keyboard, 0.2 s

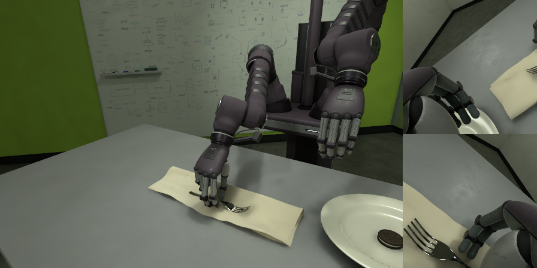R 25 414 578, 1 100 0, -56 0 -83, 22, tips 15 23 140, 24 61 141, 6 60 140, -9 32 70, -22 32 62. L 290 260 539, 0 100 0, 60 0 80, 28, tips 15 -21 139, 21 -63 141, 4 -63 140, -13 -64 136, -28 -67 121. Camera 432, -2 36 93, 100 5 0

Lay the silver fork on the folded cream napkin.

R> r2 little 0 -1 1
